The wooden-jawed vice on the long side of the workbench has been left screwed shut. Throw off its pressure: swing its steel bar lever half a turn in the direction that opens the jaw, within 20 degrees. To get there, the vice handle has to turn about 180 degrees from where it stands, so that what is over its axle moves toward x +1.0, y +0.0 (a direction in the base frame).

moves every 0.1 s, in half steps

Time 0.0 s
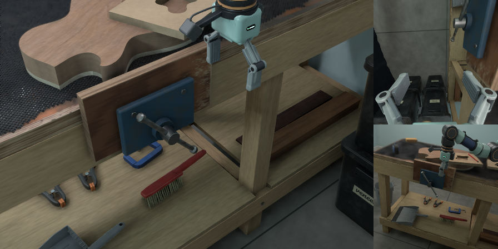C540 R524612420500600500440500580096e553577487

hold
B501503498
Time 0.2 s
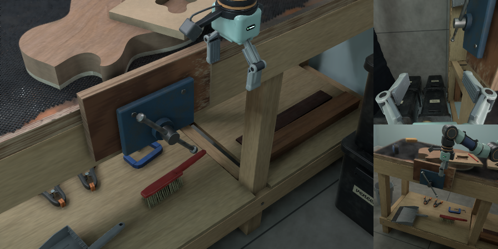C540 R524612420500600500440500580096e553577487

B503509493
B506519486
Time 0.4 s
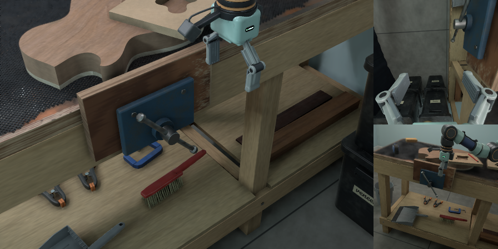C540 R523612419500600500441500581096e553577486

B510529478
B513538471
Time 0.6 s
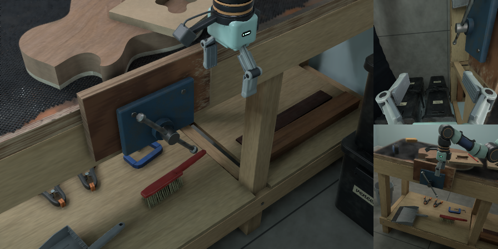C540 R521612414500600500444500583096e554577481

B516546465
B519553459
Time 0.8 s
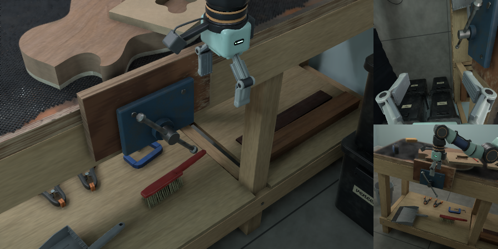C540 R518612408500600500448500585096e554577473

B521559455
B523563451
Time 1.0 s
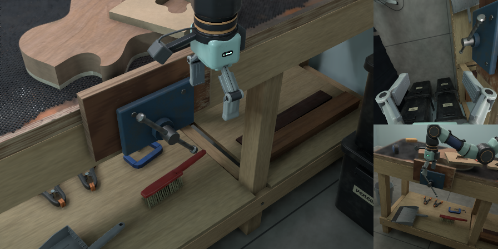C540 R514612401500600500452500588096e553577463

B524566449
B525567448
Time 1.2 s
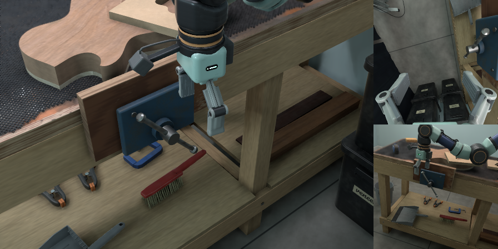C540 R509612393500600500459500591096e552577451

B525568447
B525567448
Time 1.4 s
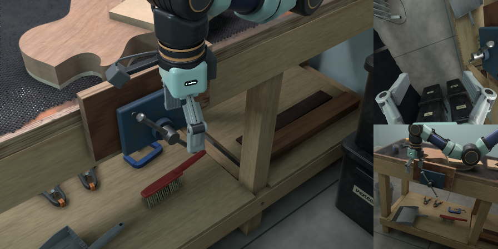C540 R500612382500600500468500595096e550577439

B524564450
B522561453
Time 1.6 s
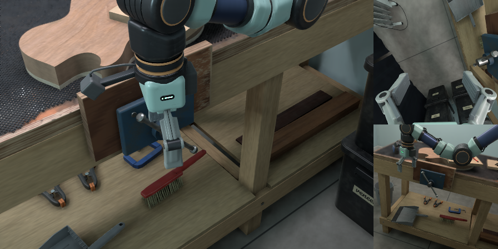C540 R495612376500600500473500596096e547577427

B520555458
B517548463
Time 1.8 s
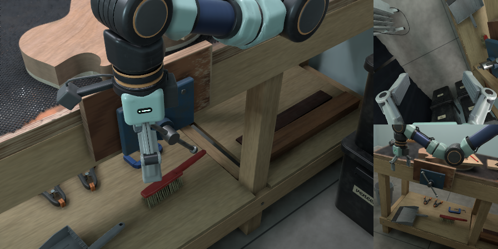C540 R487612368500600500480500598096e543577417

B514541468
B511533474
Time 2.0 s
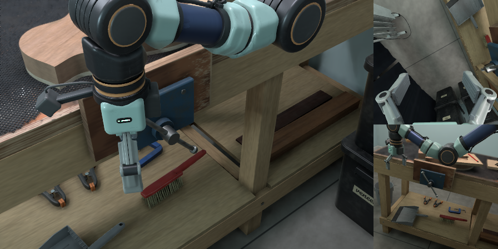C540 R483612365500600500484500599096e541577410

B508524482
B505515489
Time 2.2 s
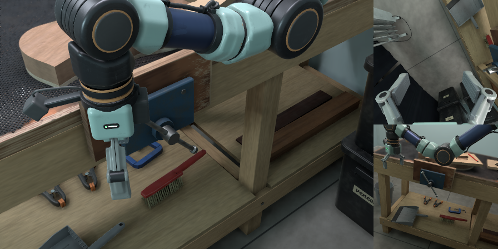C540 R479612362500600500487500599096e539577406

hold
hold
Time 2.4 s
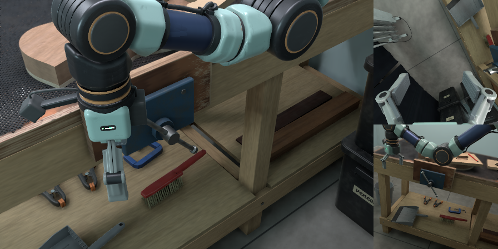C540 R479612362500600500487500599096e538577405

hold
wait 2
R500502500
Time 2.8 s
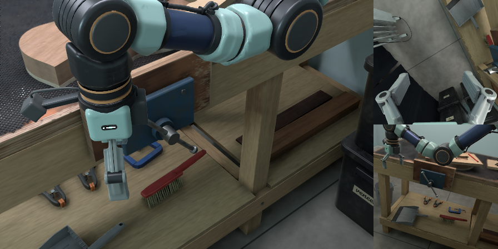C540 R479612362500600500487500599096e538577405

R500512500e500512500
R500530500e500530500
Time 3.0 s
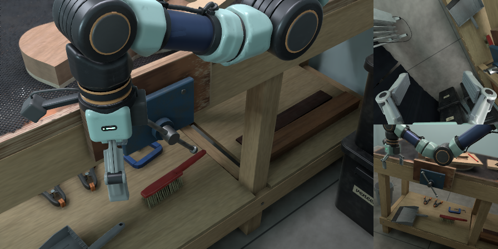C540 R479613362500600500487500599096e538578405

R500546500e500544500
R500552500e502548500
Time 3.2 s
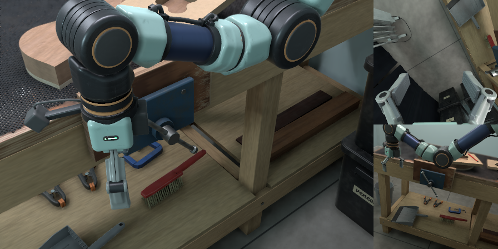C540 R479617362500600500487500599096e538583405

R500550500e502546502
R500546500e500544500
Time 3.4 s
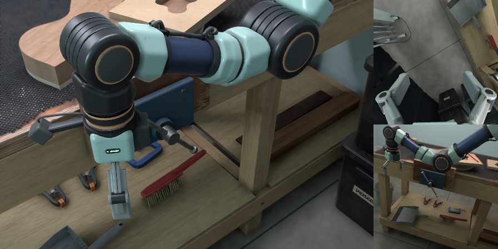C540 R479623362500600500487500599096e538587405

R500530500e498540498
R500512500
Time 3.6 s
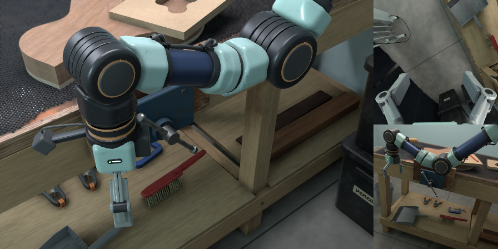C540 R479627362500600500487500599096e538592405

hold
hold
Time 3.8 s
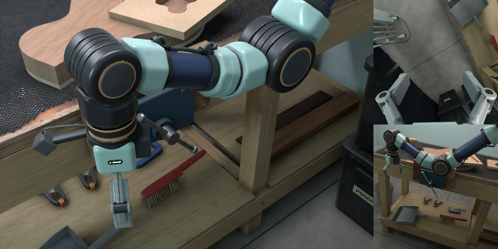C540 R479627362500600500487500599096e538592405

R500502500
hold
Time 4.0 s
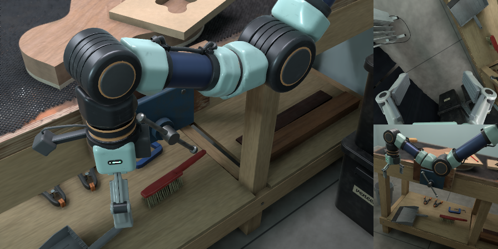C540 R479627362500600500487500599096e538592405

R502504504502500502496
R507512516508502510500
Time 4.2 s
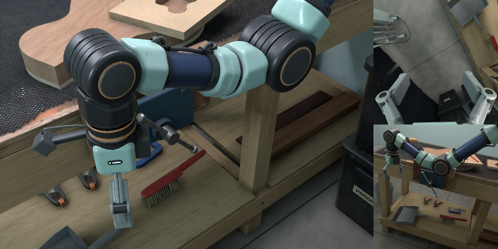C540 R479627362500600500487500599096e538592405

R517524533517506519492
R526536551527508529500
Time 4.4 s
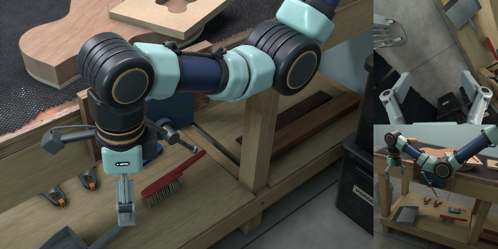C540 R481630365493600506489493599088e542596406

R532544563535508537495
R536548571539510541500
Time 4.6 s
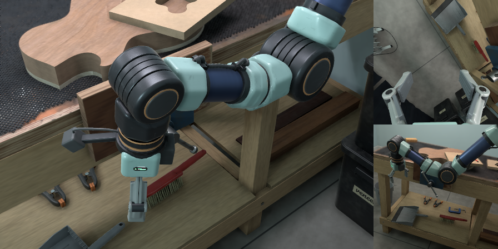C540 R484634371482597517494481598084e550601409

R536548571539510541495
R536546571539510541500
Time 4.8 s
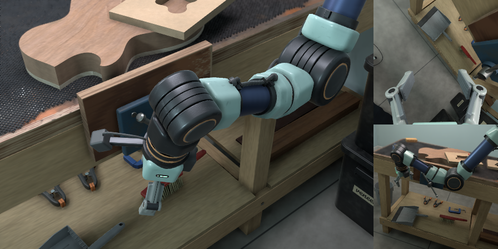C540 R487639379469590531501468595079e558606413

R536546571539510541496
R538546571539510541500
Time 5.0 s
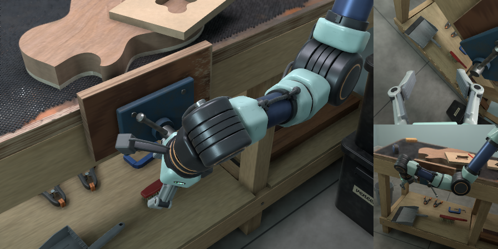C540 R491643386458580543510457590075e566609417

R536546569539510541496
R538546569539510541500
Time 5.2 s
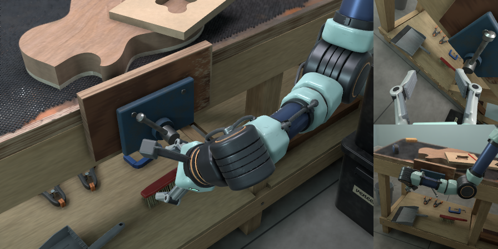C540 R495648393449566555520447582071e572612421

R538544569539510541495
R536542567539510541500
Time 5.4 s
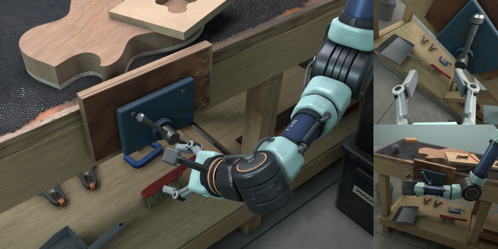C540 R499653400443550565531440574066e575613425

R536544567539510541496
R538544567537510539500
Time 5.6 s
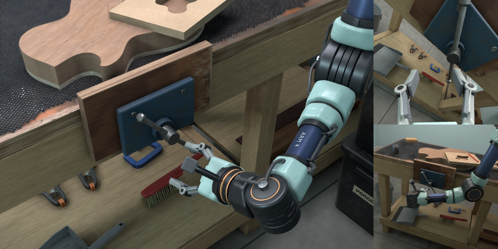C540 R502657407439531573543436564063e577613425

R538542565535508537495
R528532549527506531500
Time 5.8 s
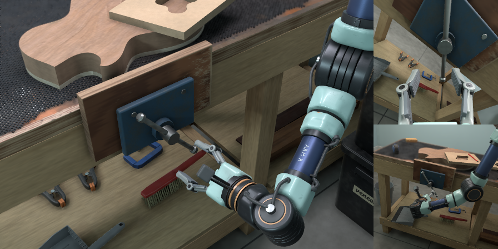C540 R506662414438513577554435554058e576613424

R519522535519506521500
R509510516508504510500
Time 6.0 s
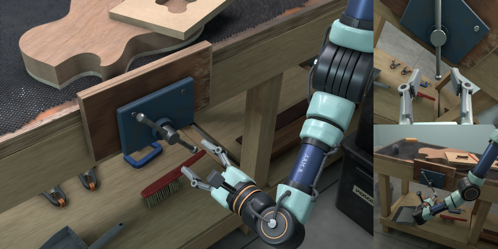C540 R508664418438501579560436548057e574612420

R504504506502502502500
hold
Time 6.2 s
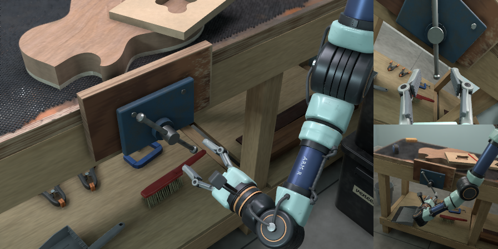C540 R509664419439499579562437547058e573611419

hold
R489500516498502500500
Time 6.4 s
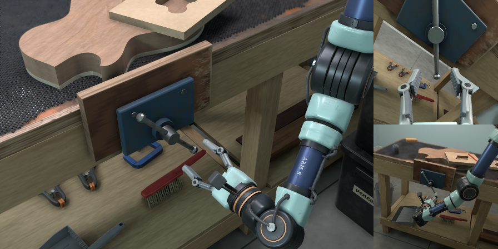C540 R509664419439500579561437547057e573611419

R479500533498502502491
R470500545498500502500
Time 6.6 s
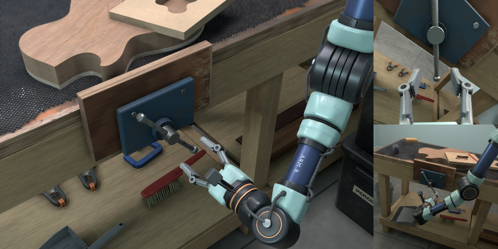C540 R507664422440500580562437547057e573612421

R471500541498500502460
R477500531498500500460
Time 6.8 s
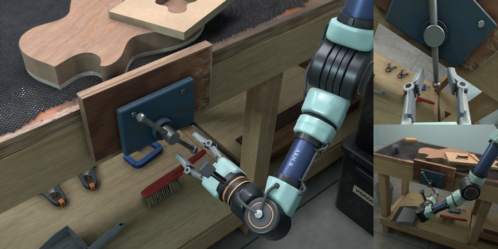C540 R504664426440500580563438547041e574612424

R483500521500500500460
R494500512
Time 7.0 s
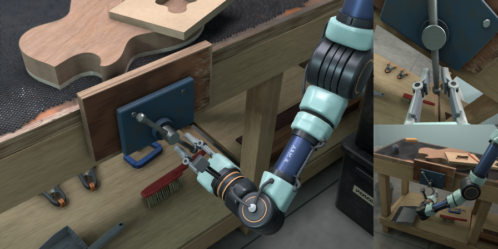C540 R502664428440501580563438548022e574613425

hold
hold
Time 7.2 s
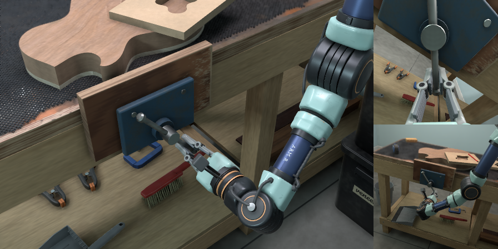C540 R502665429440500580563438547010e574613425

hold
hold
R498500502
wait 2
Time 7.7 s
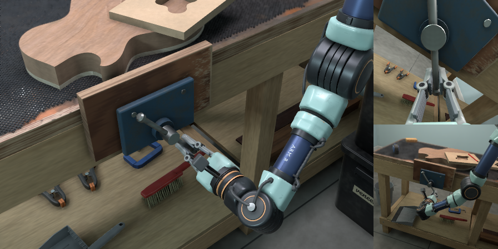C540 R502665429440500580563438547010e574613425

R502496506504498492500
R506490508513498484500
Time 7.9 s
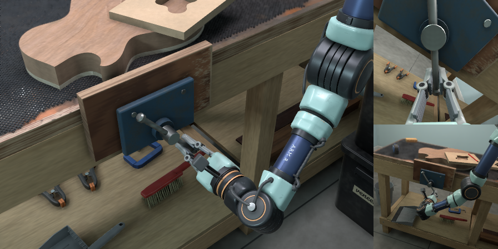C540 R502664429440501580561436547010e574613426

R510484510521500473500
R512478512527500467500
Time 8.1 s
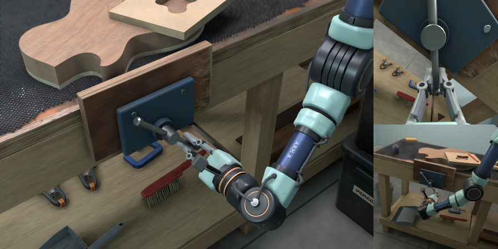C540 R503663430440501580557431544010e576613429

R514470514536500455500
R514464514542500447500
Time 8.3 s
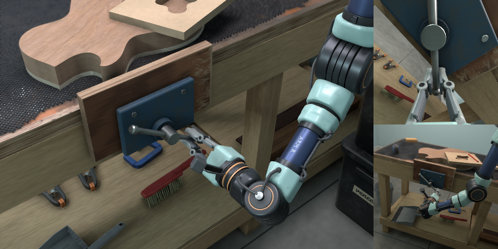C540 R504661431440501580546419536010e580614432

R512458512546498444500
R508456508546498444500
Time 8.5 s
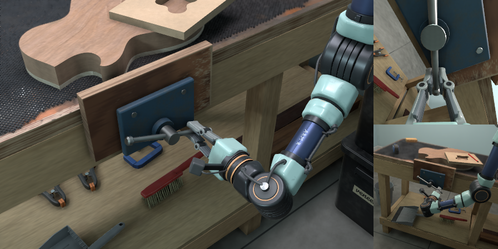C540 R506656433440502580524405520010e583615436

R502456506546498444500
R498454502548498444500
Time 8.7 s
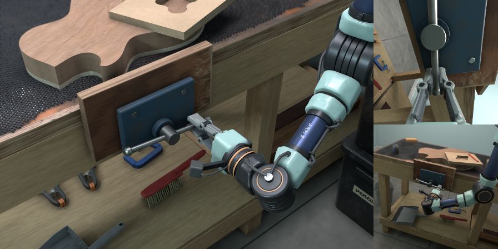C540 R507652433440502580504400505010e585615438

R492454498548498442500
R488456496546498442500
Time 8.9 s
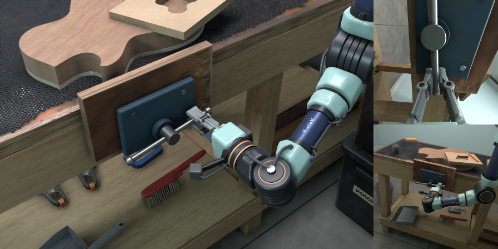C540 R507647433440502580483402489010e586615440

R482458491546498444500
R478460489548498442500
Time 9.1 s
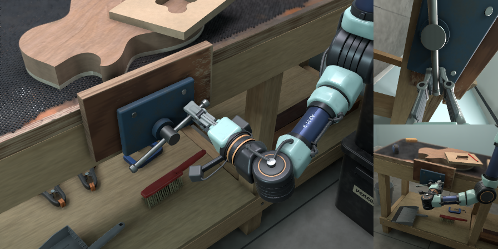C540 R506643432440502580463411475010e586615440

R474464485546496442500
R471468483546498442500
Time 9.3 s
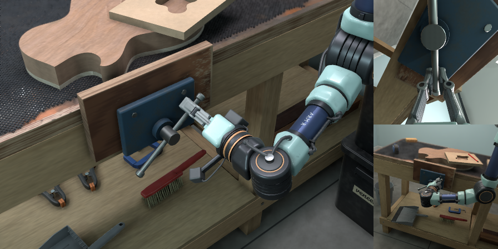C540 R504639430440501580446426461010e586615439

R469474481546498442500
R465478479546498442500
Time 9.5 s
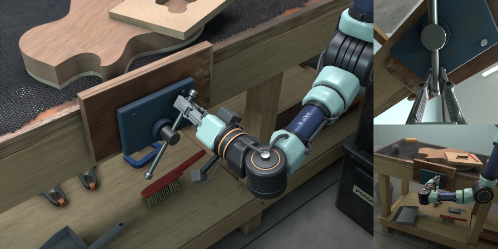C540 R501636428441501580432445451010e584615437

R463484477544496441500
R463488477544496441500
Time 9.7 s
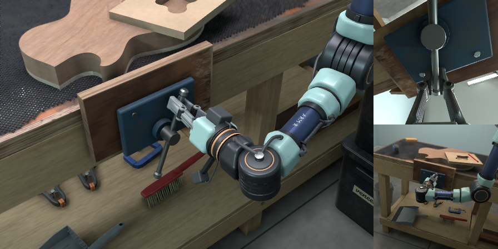C540 R498634425441501580423469444010e581614434

R463496477544496441500
R461502477544498441500
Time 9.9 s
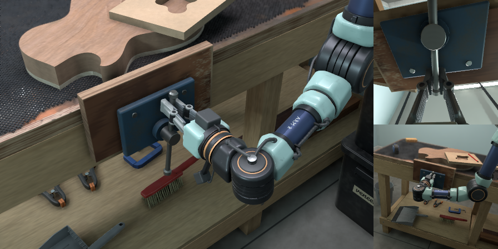C540 R495633423440500580420488441010e579614431

R461508477544498441500
R465512479542498443500
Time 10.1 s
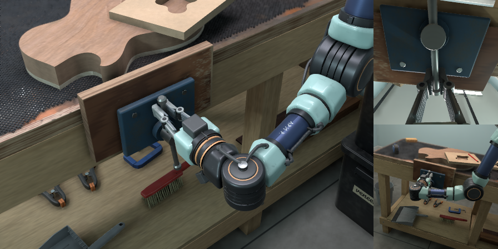C540 R490633420440500580421521442010e575613428

R469516483536498449500
R474516485532498455500
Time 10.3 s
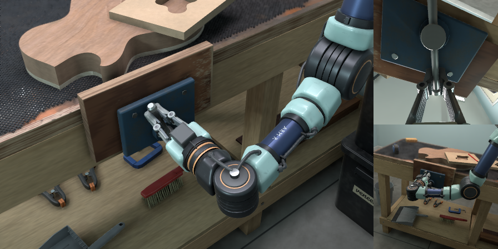C540 R487635417440499580427543446010e572612425

R480514491521498467500
R486512496515500474500
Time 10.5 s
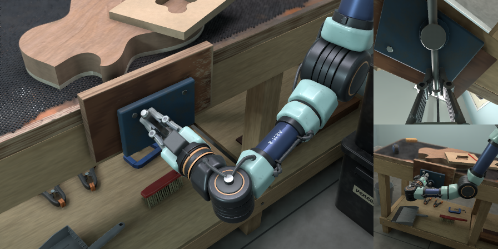C540 R486636416440499580434556450010e570612423

R490508500509500484500
hold
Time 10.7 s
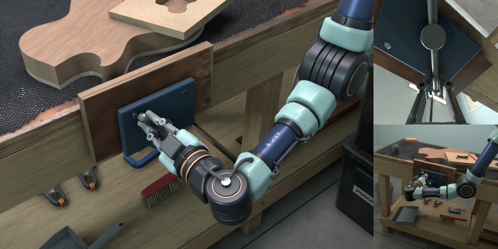C540 R485637415440500580437561452010e569611422

hold
hold
